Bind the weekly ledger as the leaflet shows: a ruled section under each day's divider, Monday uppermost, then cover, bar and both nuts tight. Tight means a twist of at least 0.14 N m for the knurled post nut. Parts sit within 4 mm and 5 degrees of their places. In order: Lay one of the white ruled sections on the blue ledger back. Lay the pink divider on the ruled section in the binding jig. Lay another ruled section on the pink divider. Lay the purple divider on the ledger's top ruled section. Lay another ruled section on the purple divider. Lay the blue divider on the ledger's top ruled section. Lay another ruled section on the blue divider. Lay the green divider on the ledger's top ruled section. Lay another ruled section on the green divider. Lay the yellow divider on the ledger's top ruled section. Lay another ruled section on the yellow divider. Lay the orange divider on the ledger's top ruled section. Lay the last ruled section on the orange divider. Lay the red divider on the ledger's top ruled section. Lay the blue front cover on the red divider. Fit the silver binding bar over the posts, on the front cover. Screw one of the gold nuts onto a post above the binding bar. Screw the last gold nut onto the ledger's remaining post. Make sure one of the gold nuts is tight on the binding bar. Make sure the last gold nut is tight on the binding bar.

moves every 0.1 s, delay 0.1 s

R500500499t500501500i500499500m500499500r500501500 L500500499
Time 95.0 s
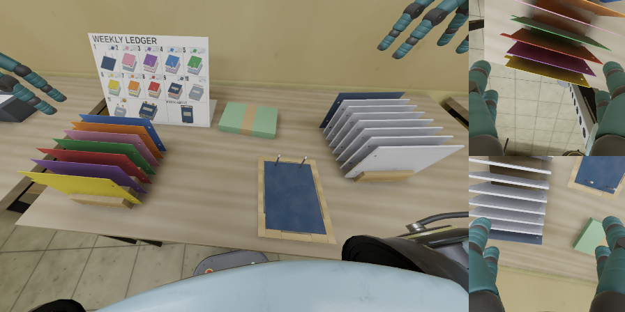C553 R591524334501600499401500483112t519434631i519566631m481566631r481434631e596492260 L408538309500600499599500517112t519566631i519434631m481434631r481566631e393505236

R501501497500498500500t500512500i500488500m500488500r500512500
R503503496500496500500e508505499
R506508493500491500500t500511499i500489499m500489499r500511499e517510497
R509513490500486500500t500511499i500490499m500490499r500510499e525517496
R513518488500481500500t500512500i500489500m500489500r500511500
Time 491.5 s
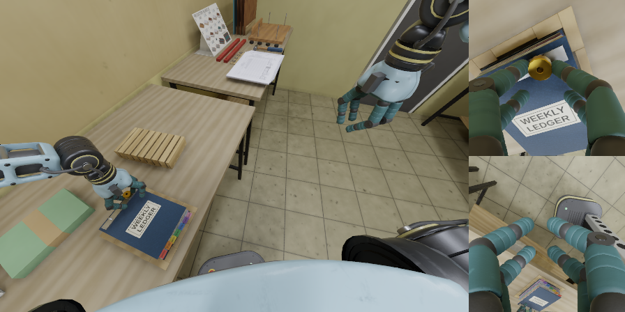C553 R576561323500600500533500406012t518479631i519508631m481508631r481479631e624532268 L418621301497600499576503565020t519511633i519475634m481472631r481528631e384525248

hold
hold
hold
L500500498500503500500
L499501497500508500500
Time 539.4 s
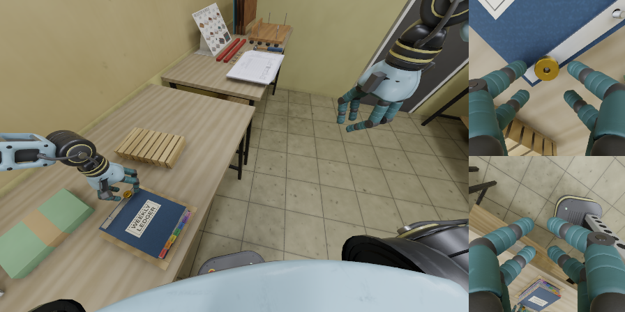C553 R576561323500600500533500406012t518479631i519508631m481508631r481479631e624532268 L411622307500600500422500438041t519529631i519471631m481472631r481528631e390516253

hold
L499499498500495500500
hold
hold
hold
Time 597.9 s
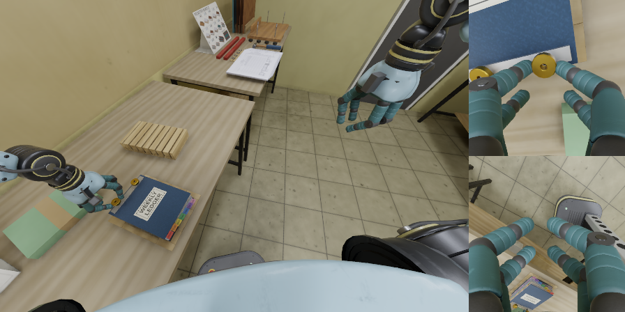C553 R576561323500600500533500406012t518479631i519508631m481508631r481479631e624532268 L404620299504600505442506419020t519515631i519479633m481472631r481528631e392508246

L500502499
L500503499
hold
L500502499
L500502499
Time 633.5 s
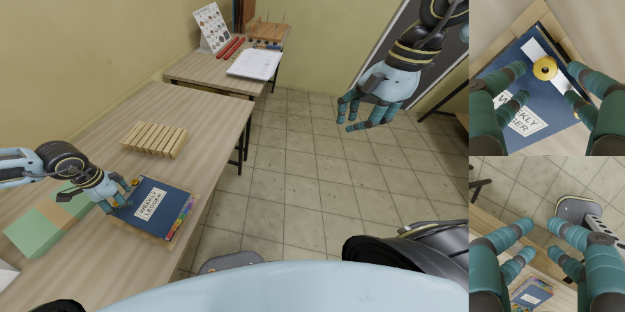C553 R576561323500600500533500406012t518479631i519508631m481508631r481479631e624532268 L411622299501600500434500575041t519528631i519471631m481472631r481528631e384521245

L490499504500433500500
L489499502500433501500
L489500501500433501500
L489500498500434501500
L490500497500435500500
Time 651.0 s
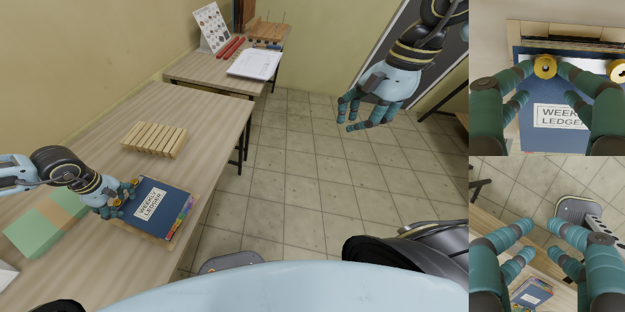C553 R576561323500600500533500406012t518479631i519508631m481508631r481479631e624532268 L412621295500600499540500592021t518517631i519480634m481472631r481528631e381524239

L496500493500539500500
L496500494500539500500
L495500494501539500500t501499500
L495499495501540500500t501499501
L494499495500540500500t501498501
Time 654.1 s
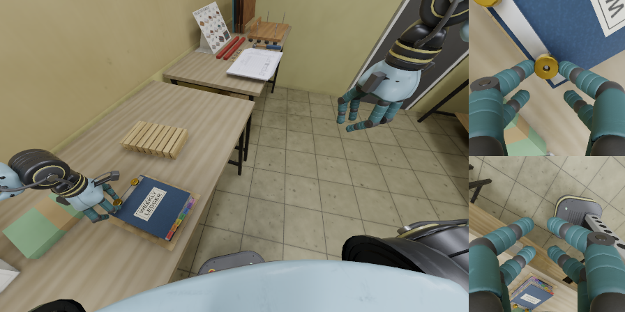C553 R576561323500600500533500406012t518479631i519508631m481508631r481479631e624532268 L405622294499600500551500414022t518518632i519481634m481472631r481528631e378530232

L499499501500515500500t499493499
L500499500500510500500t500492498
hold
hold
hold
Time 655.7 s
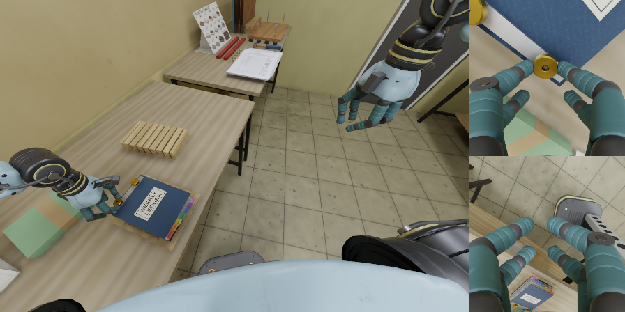C553 R576561323500600500533500406012t518479631i519508631m481508631r481479631e624532268 L404622295499600499531500405021t518517632i519480634m481472631r481528631e379530233

L500499501501513500500
L500500501501513500500
L501500501500511500500
L501500501500509500500
hold
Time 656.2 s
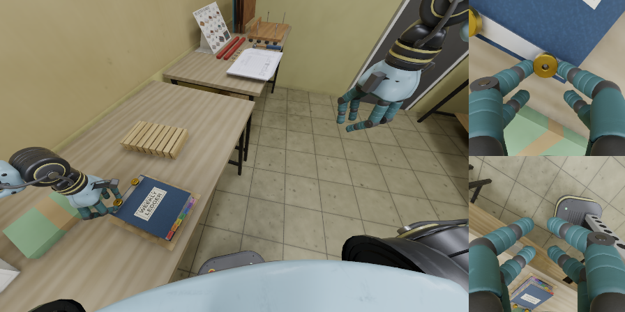C553 R576561323500600500533500406012t518479631i519508631m481508631r481479631e624532268 L404622296499600500515500401020t518517632i519480634m481472631r481528631e379530233

hold
Lt502500498
Lt502501497
Lt502500496
Lt501498496
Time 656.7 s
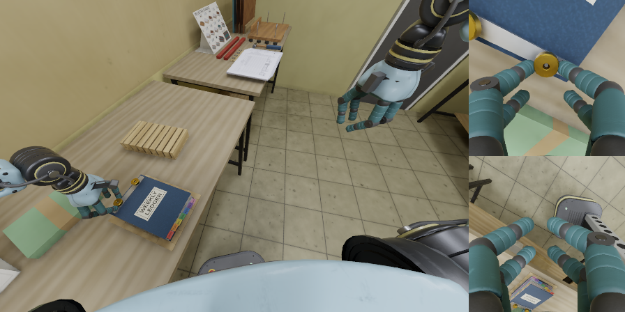C553 R576561323500600500533500406012t518479631i519508631m481508631r481479631e624532268 L404622296499600500512500401022t519519630i519481633m481472631r481528631e379530233

Lt500512499i500490500
Lt500518500
Lt499518502i500490500
Lt499503502i500493499
Lt499494501i500498498
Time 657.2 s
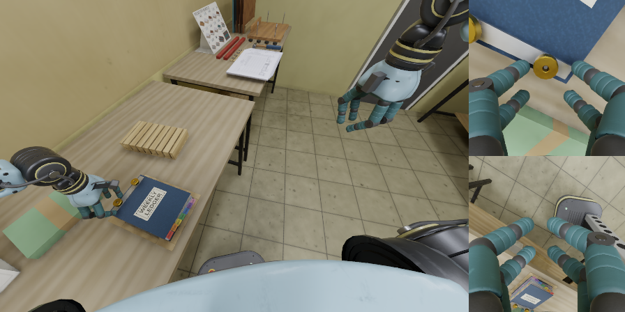C553 R576561323500600500533500406012t518479631i519508631m481508631r481479631e624532268 L404622296499600500511500401049t519537630i519472633m481472631r481528631e378530233

Lt499492501
Li500501499
hold
Lt500499500
hold
L500499499
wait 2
L500495499
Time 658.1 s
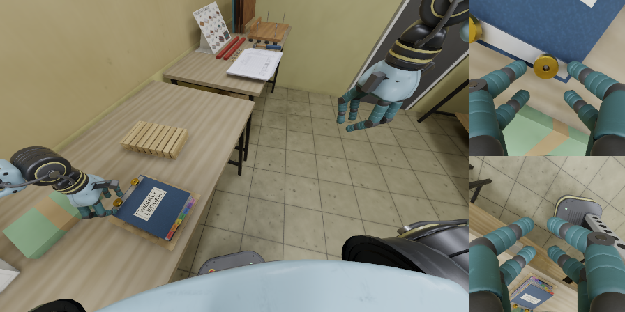C553 R576561323500600500533500406012t518479631i519508631m481508631r481479631e624532268 L404622296499600500511500401041t518528631i519471632m481472631r481528631e378530233

L500491499
L502485502500499500500
L504482505500496500500
L506485513500492500500
L509490520500488500500
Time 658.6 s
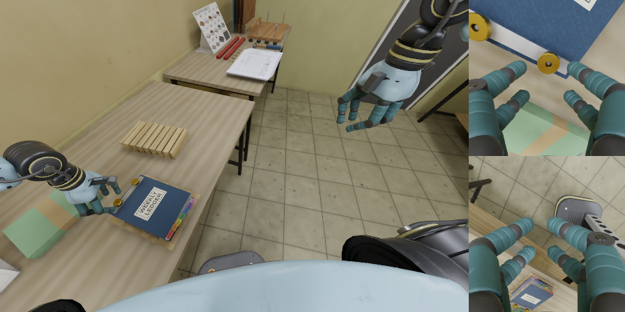C553 R576561323500600500533500406012t518479631i519508631m481508631r481479631e624532268 L405617298499600500515500401041t518528631i519471632m481472631r481528631e379528234

L511496526500485500500
L513498530500483500500
L514500530501482499500
L514502528501483499500
L512508522501486499500
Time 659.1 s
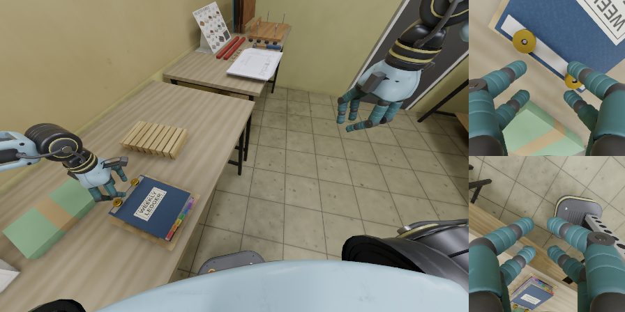C553 R576561323500600500533500406012t518479631i519508631m481508631r481479631e624532268 L409616309499600499536499407041t518528631i519471632m481472631r481528631e384523247

L509514514501490500500
L505516507
L502515503
L500510500
hold
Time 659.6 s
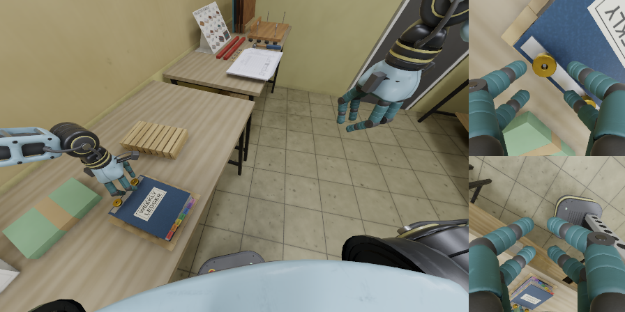C553 R576561323500600500533500406012t518479631i519508631m481508631r481479631e624532268 L412621313499600500544500410041t518528631i519471632m481472631r481528631e387523254

hold
hold
hold
Lt500488500i500509500
Li500508501
Lt500491500i500508501
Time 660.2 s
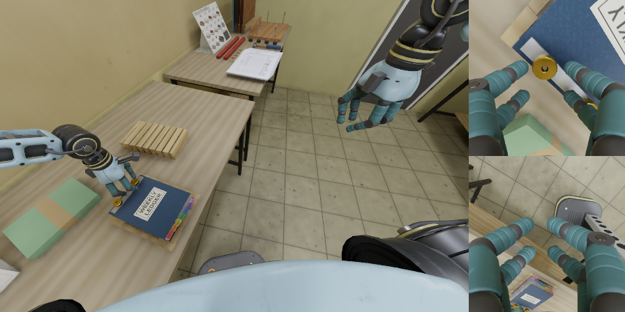C553 R576561323500600500533500406012t518479631i519508631m481508631r481479631e624532268 L412622313499600500544500410027t518520631i519477632m481472631r481528631e387523254

Li500509500
Li500510499
Lt500498499i500511498
Lt501497499
hold
Lt501495498
Lt500494498
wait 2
L500500499500502500500
L500500499500504500500
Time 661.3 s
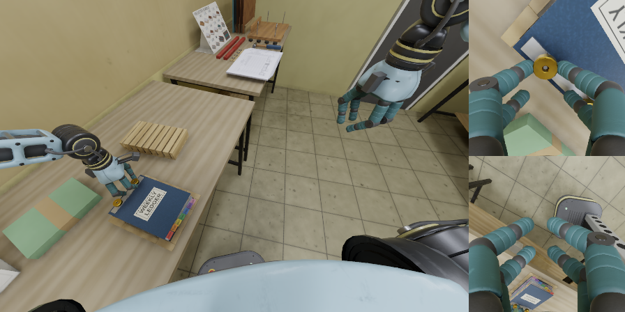C553 R576561323500600500533500406012t518479631i519508631m481508631r481479631e624532268 L412622313499600500544500410021t519517631i519480633m481472631r481528631e387523254

L500500500500507500500
L500500500500509500500
L500500501500511500500
L500499501500511500500
L500499501500510500500
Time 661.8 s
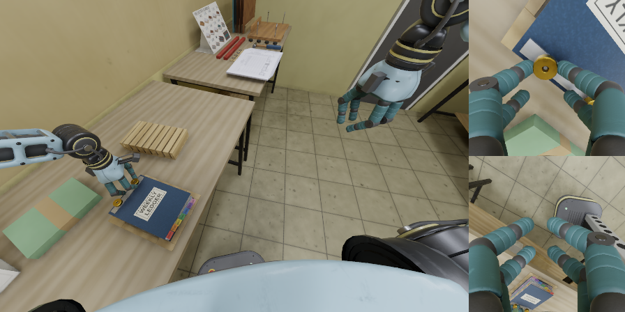C553 R576561323500600500533500406012t518479631i519508631m481508631r481479631e624532268 L412622314499600500533500406021t519517631i519480633m481472631r481528631e387524255

L500499500500508500500t499500500
hold
Lt498499500
Lt498497500
Lt499495499
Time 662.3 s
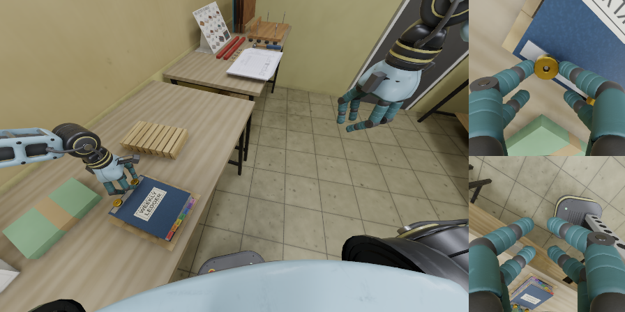C553 R576561323500600500533500406012t518479631i519508631m481508631r481479631e624532268 L411622314499600500527500404022t517518632i519481633m481472631r481528631e387524254

Lt500493499
hold
Lt500515499i500491500
Lt500513498
Lt500513498i500492499
Lt500506500i500494499
Lt501500500i500498498
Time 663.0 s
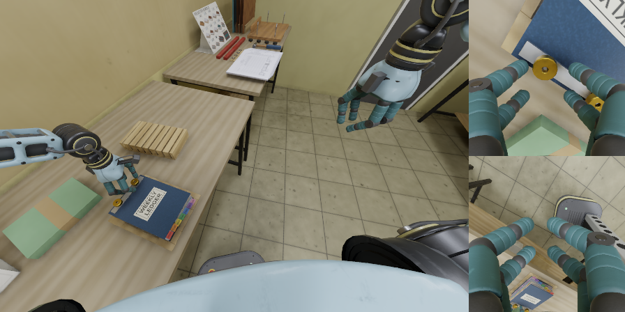C553 R576561323500600500533500406012t518479631i519508631m481508631r481479631e624532268 L411622314499600500527500404044t517532630i519471633m481472631r481528631e386524255

Lt501497501i500500499
Li500501499
hold
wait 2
L500500499500497500500
L500500499500492500500
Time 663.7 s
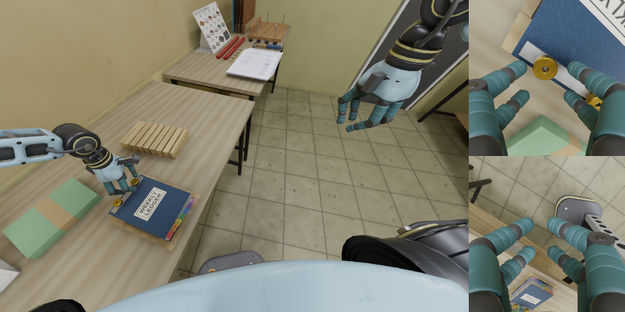C553 R576561323500600500533500406012t518479631i519508631m481508631r481479631e624532268 L411622314499600500527500404041t518529631i519472631m481472631r481528631e386524255

L500500498500486500500
L500500497500481500500
L500500496500478500500
L500500496500477500500
L501500496500477500500
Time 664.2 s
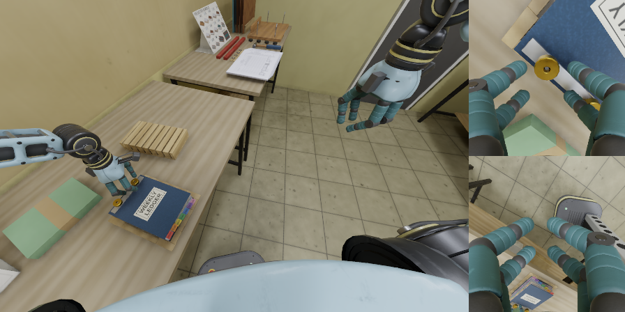C553 R576561323500600500533500406012t518479631i519508631m481508631r481479631e624532268 L411622313499600500547500412041t518529631i519472631m481472631r481528631e387523255

L502500496500477500500
L503499496500476500500
L503499496500477500500
L503499496500480500500
L502500497500484500500
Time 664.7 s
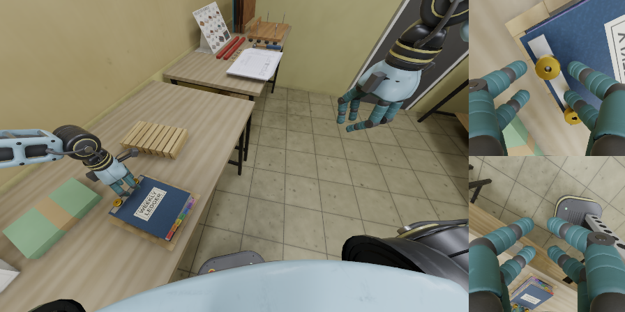C553 R576561323500600500533500406012t518479631i519508631m481508631r481479631e624532268 L412622312499600499572500431041t518529631i519472631m481472631r481528631e388522255

hold
hold
hold
hold
hold
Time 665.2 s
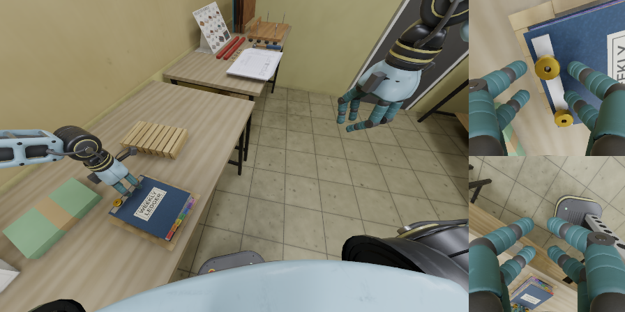C553 R576561323500600500533500406012t518479631i519508631m481508631r481479631e624532268 L412622312500600499579500439041t518529631i519472631m481472631r481528631e388521255

Lt500495500i500506500m500505500r500495500
hold
Lt500495500i500506500
Lt500495500i500506500m500505500r500496500
Lt500495500i500506500m500505500r500496500
Lt500495500i500506500r500496500
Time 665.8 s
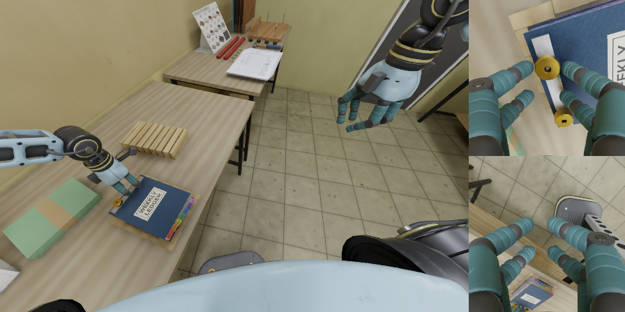C553 R576561323500600500533500406012t518479631i519508631m481508631r481479631e624532268 L412622312500600499579500439025t518521631i519480631m481479631r481522631e388521255

Lt500495500i500506500m500504500r500496500
Lt500500499i500501499m500504500r500496500
Lt500500499m500504500r500496500
Lm500504500r500496500
Lm500504500r500496500
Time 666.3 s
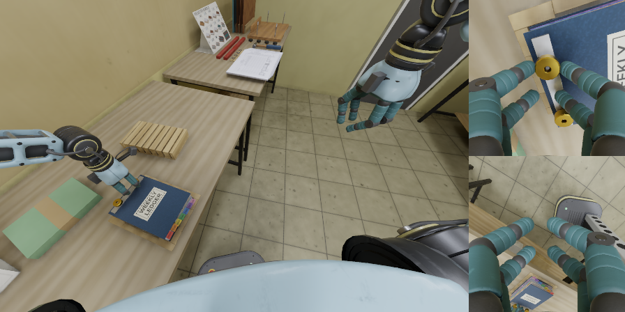C553 R576561323500600500533500406012t518479631i519508631m481508631r481479631e624532268 L412622312500600499579500439024t518520631i519481631m481485631r481516631e388521255

Lt501500500m500504500r500496500
Lm500504500r500496500
Li500501500m500504500r500496500
Lm500504500r500496500
Lt499500500m500504500r500496500
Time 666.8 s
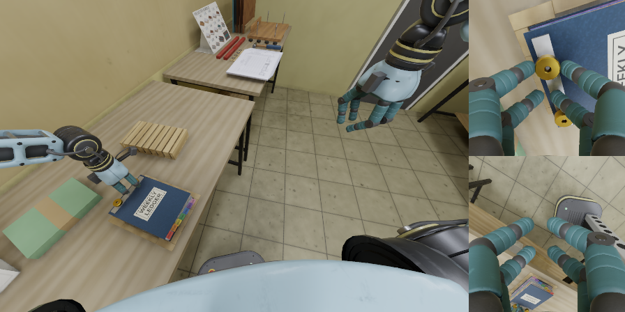C553 R576561323500600500533500406012t518479631i519508631m481508631r481479631e624532268 L412622312499600499579500439024t519521631i519481631m481490631r481510631e388521255

Lm500504500r500496500
Lm500504500r500496500
Lt500496499i500507498m500505498r500495498
Lt500486495i500521491m500518490r500482490
Lt500478490i500533482m500529479r500471479
Lt500476489i500536479m500532476r500468477
Lr500469477
hold
L500499499501502500500
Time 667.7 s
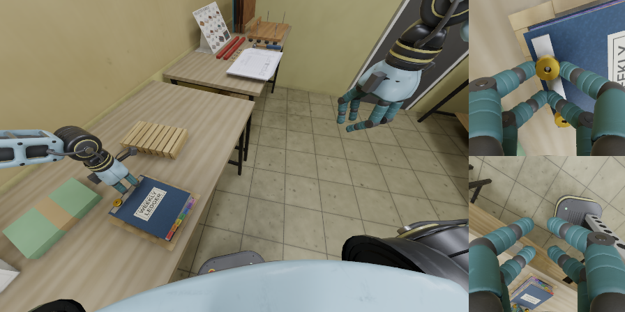C553 R576561323500600500533500406012t518479631i519508631m481508631r481479631e624532268 L412622312499600499579500439019t518518630i519483631m481495630r481505630e388521255

L499499499501505500500
L499499500500508500500
L499499500500510500500
L499499501500511500500
L499499501500511499500
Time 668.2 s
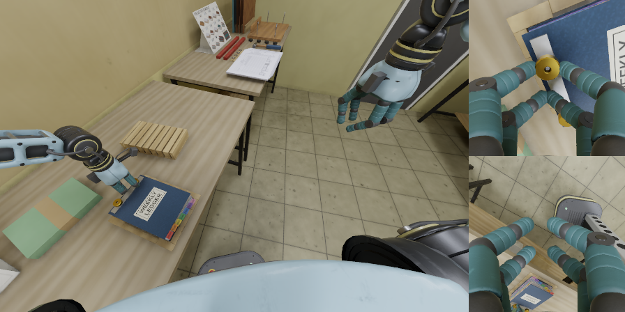C553 R576561323500600500533500406012t518479631i519508631m481508631r481479631e624532268 L412622312499600500573500432019t519518630i519483631m481495630r481505630e388522255

L499499501500511499500
L499499500500510500500
L499499500500509500500
L500499500500507500500
hold
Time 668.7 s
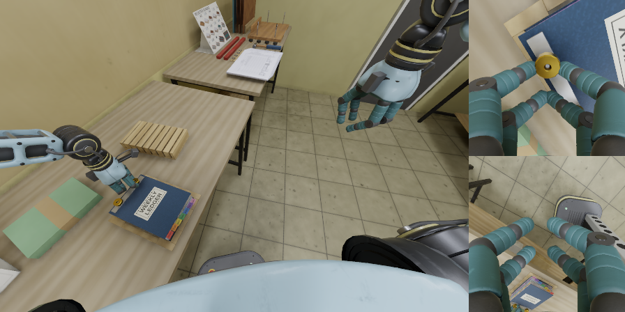C553 R576561323500600500533500406012t518479631i519508631m481508631r481479631e624532268 L412622313499600499564500423018t518518630i519484630m481495630r481505630e388522255

hold
hold
hold
Lt500511500i500497499m500496499r500505500
Lt500515500i500493499m500493500r500507500
Lt500515499m500493500r500508500
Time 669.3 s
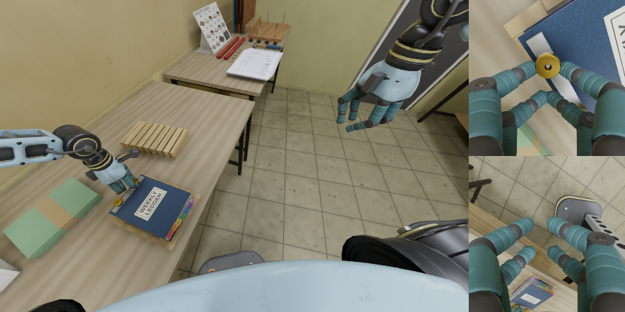C553 R576561323500600500533500406012t518479631i519508631m481508631r481479631e624532268 L412622313500600499563500422028t518525630i519481630m481493629r481508629e388523255

Lt500510499i500493499m500491501r500509501
Lt500501500i500490500m500490501r500510501
Lt500497501i500493501m500490501r500510501
Lt500496502m500490501r500510501
Lm500490500r500509500
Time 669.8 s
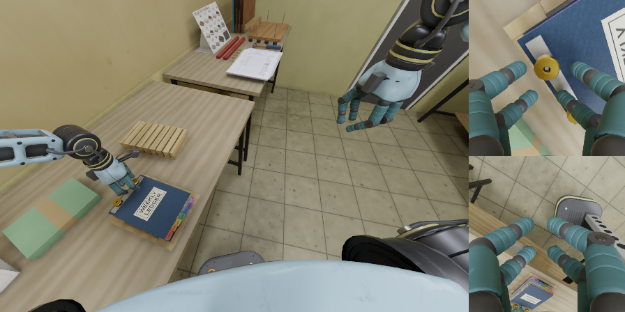C553 R576561323500600500533500406012t518479631i519508631m481508631r481479631e624532268 L412622313500600499563500422044t518531630i519471630m481479631r481522631e387523255

Lm500492500
Li500500501r500504500
hold
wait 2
L500495499
L500490499
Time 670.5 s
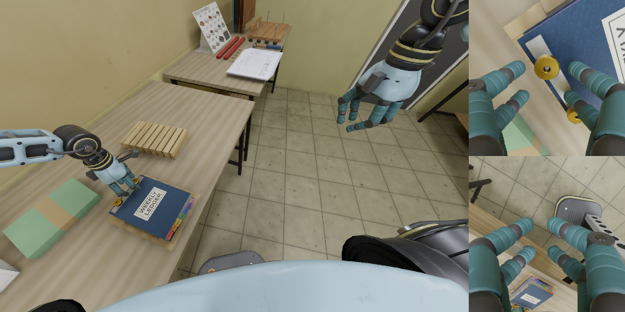C553 R576561323500600500533500406012t518479631i519508631m481508631r481479631e624532268 L412622313500600499563500422044t518530631i519470631m481471631r481528631e387522255

L499484497501498500500
L499481494501495500500
L498484490500489500500
L498490486500484500500
L497495483499480500500
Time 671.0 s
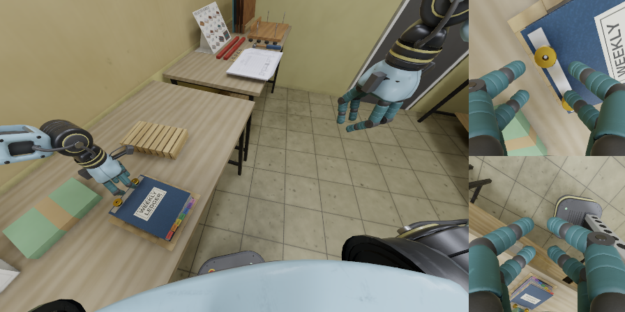C553 R576561323500600500533500406012t518479631i519508631m481508631r481479631e624532268 L411616311500600500570500428044t518530631i519470631m481471631r481528631e386520250

L496498481500479500500
L496500480500478500500
L496500479500478500500
L496500479499477500500
L496500479499477500500
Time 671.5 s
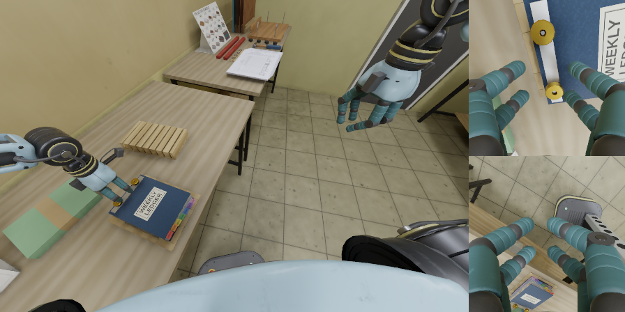C553 R576561323500600500533500406012t518479631i519508631m481508631r481479631e624532268 L410616303500600500588500452044t518530631i519470631m481471631r481528631e384520243

L496500479499477500500
L496500479500478500500
L496501479500478500500
L497502479500479500500
L497508483500483500500
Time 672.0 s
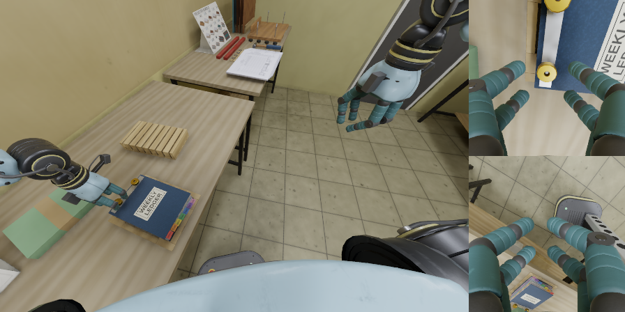C553 R576561323500600500533500406012t518479631i519508631m481508631r481479631e624532268 L408616296500600500598500481044t518530631i519470631m481471631r481528631e383519236

L498514488499488500500
L498516493499493500500
L499515496
L500510498
hold
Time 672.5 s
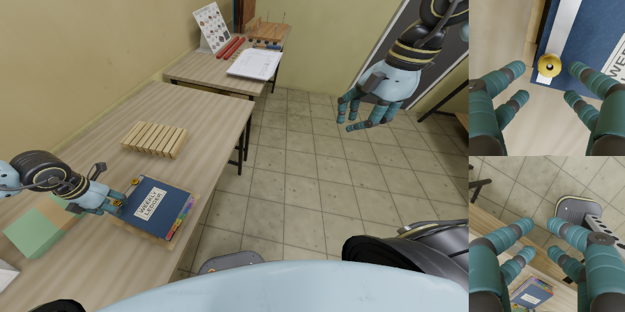C553 R576561323500600500533500406012t518479631i519508631m481508631r481479631e624532268 L407622292500600499600500493044t518530631i519470631m481471631r481528631e382520236

hold
hold
hold
L501500500
L503500500
hold
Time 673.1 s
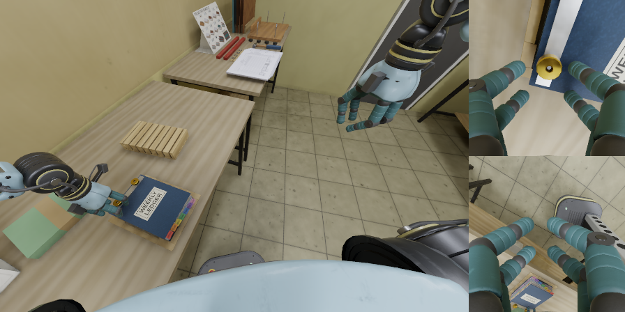C553 R576561323500600500533500406012t518479631i519508631m481508631r481479631e624532268 L407622293500600499600500492044t518530631i519470631m481471631r481528631e382521237

hold
hold
hold
Lt500495500i500505500m500504500r500495500
hold
Lt500495500i500505500m500504500
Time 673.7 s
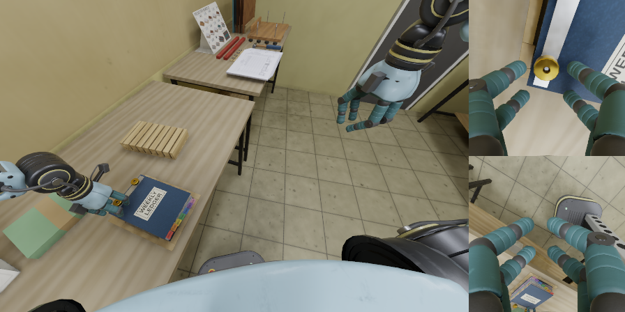C553 R576561323500600500533500406012t518479631i519508631m481508631r481479631e624532268 L408622293500600499600500492037t518526631i519473631m481474631r481525631e382521237

Lt500495500i500506500m500504500r500495500
Lt500495500i500506500m500504500
Lt500495500i500506500m500504500r500496500
Lt500495500i500506500m500504500r500496500
Lt500495500i500503500m500504500r500496500
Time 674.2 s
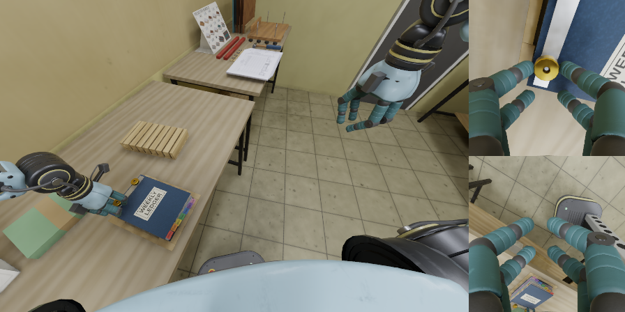C553 R576561323500600500533500406012t518479631i519508631m481508631r481479631e624532268 L408622293500600499600500492023t518519631i519480632m481479631r481519631e383521237

Lt500500499i500500499m500504500r500496500
Lt500500499i500500499m500504500r500496500
Lm500504500r500496500
Lm500504500r500496500
Lt500501500m500504500r500496500
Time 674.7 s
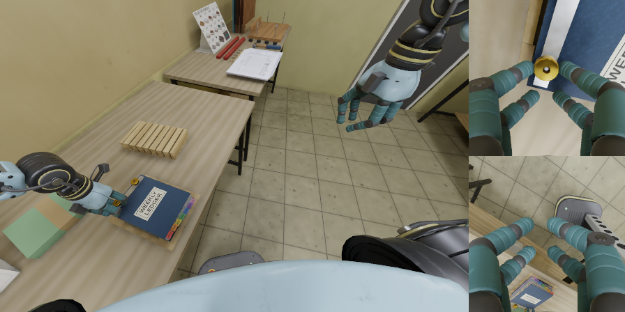C553 R576561323500600500533500406012t518479631i519508631m481508631r481479631e624532268 L408622293500600499600500492024t518519631i519479631m481485631r481514631e382521237

Lm500504500r500496500
Lm500504500r500496500
Lm500504500r500496500
Lm500504500r500496500
Lm500504500r500496500
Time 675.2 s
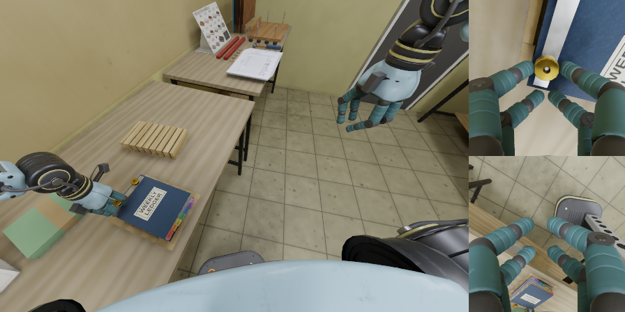C553 R576561323500600500533500406012t518479631i519508631m481508631r481479631e624532268 L408622293500600499600500492025t518520631i519480631m481491631r481508631e383521237

Lm500504500r500496500
Lm500504500
Lt500492497i500514495m500512494r500488493
Lt500482493i500527488m500524485r500475484
Lt500476489i500536480m500533476r500467475
L500499499500501500500m500532476
L500499499500503500500i500535480r500468476
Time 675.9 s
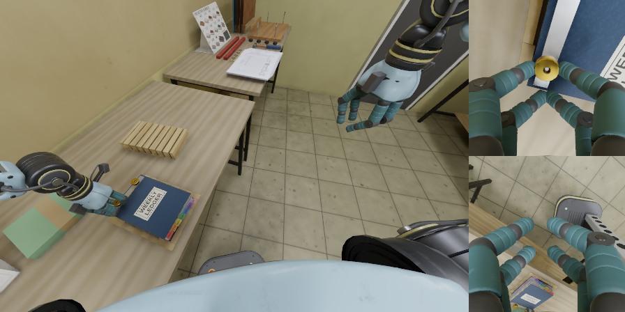C553 R576561323500600500533500406012t518479631i519508631m481508631r481479631e624532268 L408622293500600499600500492019t518517630i519482630m481495630r481504630e383521237

L499499499500506500500
L499499500501509500500
L499499500501511500500
L499499500501512500500
L498499500500512500500
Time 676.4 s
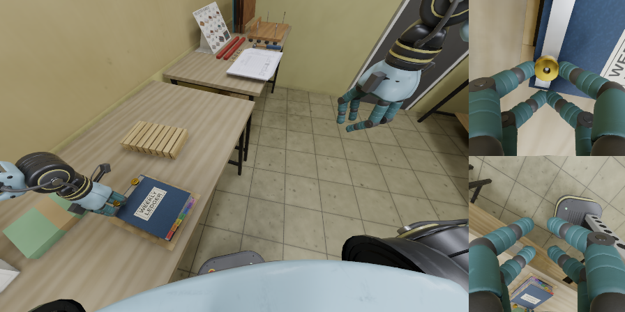C553 R576561323500600500533500406012t518479631i519508631m481508631r481479631e624532268 L408622293500600500599500483019t519517630i519482630m481495630r481504630e382521237

L498499500500513500500
L498499500500512500500
L499500500500510500500
L499500500500507500500
hold
